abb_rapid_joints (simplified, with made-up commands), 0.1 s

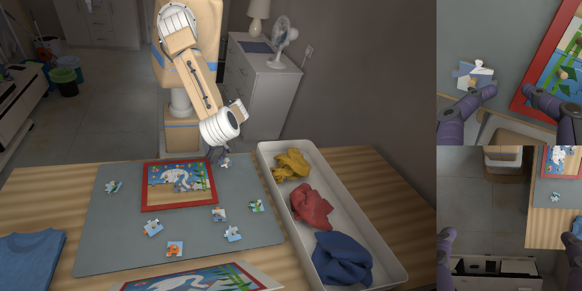R joints 164 -20 -132 71 7 84 147, 279 54 616, 0 0 -100, 0 100 0, 126, tips 0 -74 146, 0 74 147. L joints -26 51 -109 116 71 -47 -114, -138 298 75, 0 0 -100, 90 43 0, 28, tips 0 23 146, 0 -22 146. Torso joints 669. Base. Camera 59 970 805, -21 -71 -68, -98 19 10
T_ROB_R: MoveAbsJ [164.0,-19.6,-132.4,71.2,6.8,83.6,147.3], v10, fine, tool0;
T_ROB_R: g_MoveTo 126.1;
T_ROB_R: Set_thumb [0.0,-74.4,146.1];
T_ROB_R: Set_index [0.0,73.6,146.7];
T_ROB_L: MoveAbsJ [-25.9,51.1,-109.1,115.9,71.2,-47.4,-114.2], v10, fine, tool0;
T_ROB_L: g_MoveTo 28.3;
T_ROB_L: Set_thumb [0.0,22.7,146.0];
T_ROB_L: Set_index [0.0,-22.1,146.4];
Set_torso [668.5];
Set_base [0.0,0.0,0.0];

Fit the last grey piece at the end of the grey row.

T_ROB_R: MoveAbsJ [164.0,-19.7,-132.4,71.5,6.8,83.3,147.3], v20, fine, tool0;
T_ROB_L: MoveAbsJ [-29.2,48.7,-107.6,113.4,72.6,-46.0,-124.9], v150, fine, tool0;
T_ROB_L: g_MoveTo 29.1;
T_ROB_L: Set_thumb [0.0,23.1,146.0];
T_ROB_L: Set_index [0.0,-22.7,146.6];
Set_torso [669.8];
